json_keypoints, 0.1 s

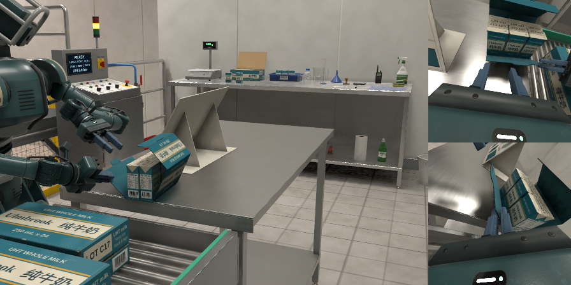R 452 -211 62, 45 84 -31, 70 -11 71, 7. L 413 -41 111, 80 -26 -54, -31 -95 0, 42. Base. Camera 945 -1456 471, -13 96 -23, 99 14 0
{"right": {"points": [398.6, -311.4, 99.0, 442.8, -209.2, 52.2, 461.8, -212.2, 71.4]}, "left": {"points": [316.9, -10.5, 176.3, 403.4, -70.9, 111.2, 422.5, -11.9, 111.4]}, "base": [0.0, 0.0, 0.000]}

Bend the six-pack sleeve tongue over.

{"right": {"points": [398.6, -311.3, 99.1, 442.3, -209.1, 51.9, 462.2, -212.2, 72.1]}, "left": {"points": [308.3, -41.6, 157.9, 398.2, -100.1, 96.8, 415.6, -44.8, 97.0]}}
